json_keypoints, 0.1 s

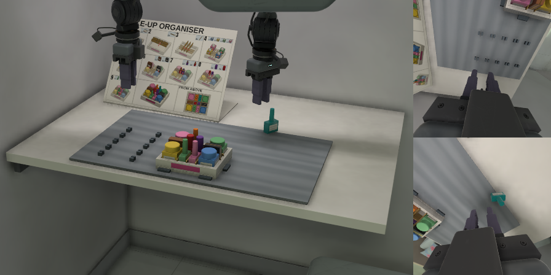R 390 -116 129, -1 0 -100, 56 -83 0, 24. L 431 268 172, -1 0 -100, -89 46 0, 24. Base. Camera -1319 312 767, 90 -14 -40, -14 -99 3
{"right": {"points": [391.0, -116.6, 248.6, 378.3, -98.2, 128.7, 402.6, -134.3, 128.5]}, "left": {"points": [431.2, 268.4, 292.2, 411.2, 278.3, 172.4, 450.0, 258.4, 172.1]}, "base": [0.0, 0.0, 0.000]}

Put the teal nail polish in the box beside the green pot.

{"right": {"points": [410.9, -149.0, 246.6, 399.5, -129.8, 126.7, 421.0, -167.7, 126.5]}, "left": {"points": [431.1, 268.4, 292.2, 411.2, 278.5, 172.3, 449.9, 258.6, 172.1]}, "base": [0.1, 0.1, 0.000]}
